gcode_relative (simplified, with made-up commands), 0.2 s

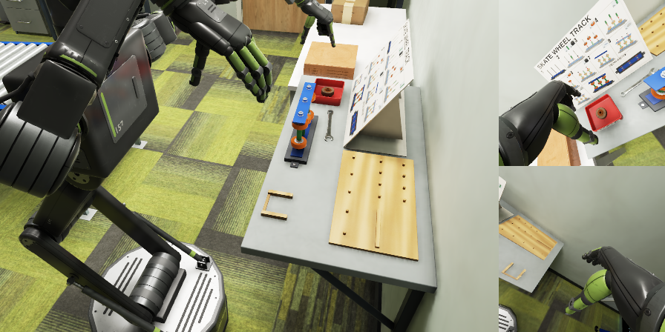R 405 -134 1282, 0 0 -100, 100 0 0, 96, tips 15 -12 123, 21 106 124, 4 106 125, -13 107 122, -28 104 102. L 458 633 1016, 0 1 -100, -100 0 0, 63, tips 15 6 125, 15 -99 126, 6 -44 74, -10 -40 66, -22 -39 60. Base. Camera 597 -657 1599, -22 71 -67, 96 27 -3

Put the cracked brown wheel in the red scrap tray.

T1 G91 G1 X0.3 Y-0.1 Z-0.1
T2 G91 G1 X-13.0 Y-4.2 Z36.8 A0.0 B0.2 C0.6 S62.6
